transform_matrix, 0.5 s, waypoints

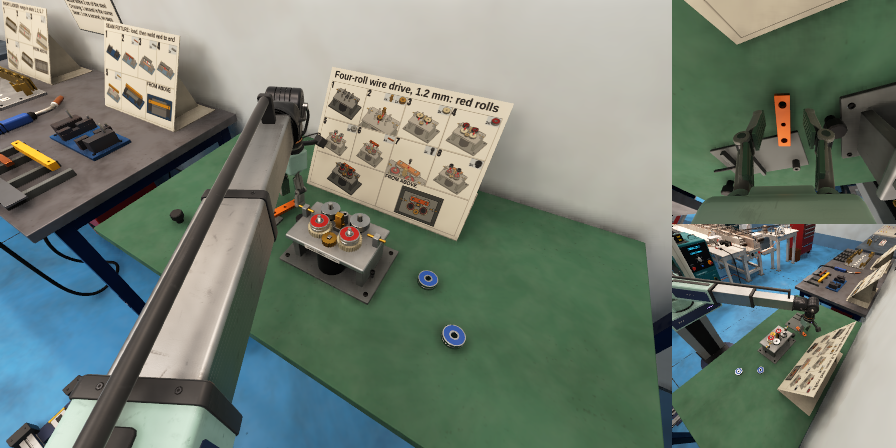R 783 408 37, -8 2 -100, -27 -96 0, 49. Base. Camera 343 -3 546, 58 37 -72, 52 -85 -2
matrix: 0.960 -0.269 -0.081 0.783 -0.268 -0.963 0.020 0.408 -0.083 0.002 -0.997 0.037; gripper: 0.049
base: 0.000 0.000 0.000

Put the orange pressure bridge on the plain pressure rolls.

matrix: 0.960 -0.268 -0.084 0.781 -0.269 -0.963 0.008 0.411 -0.083 0.014 -0.996 0.019; gripper: 0.035
